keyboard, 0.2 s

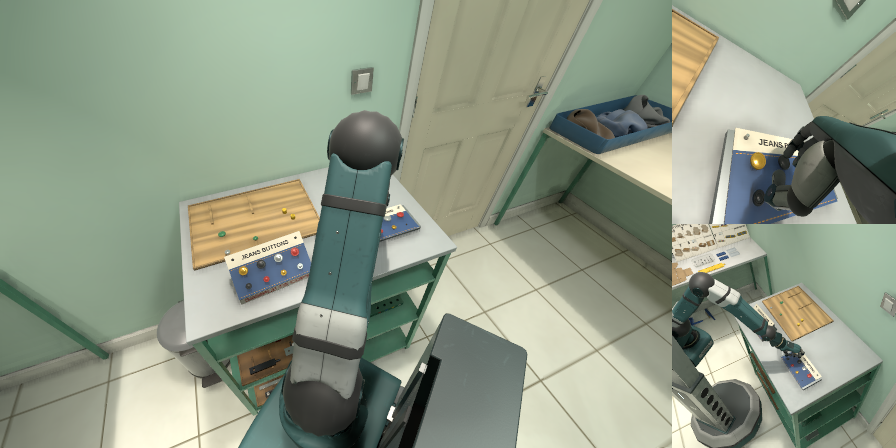R 111 698 682, 0 100 0, 25 0 97, 12, tips 18 28 106, 17 66 108, 6 43 73. Base. Head -60 46. Camera 748, 0 72 70, 100 0 0

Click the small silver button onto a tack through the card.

> a46 q5
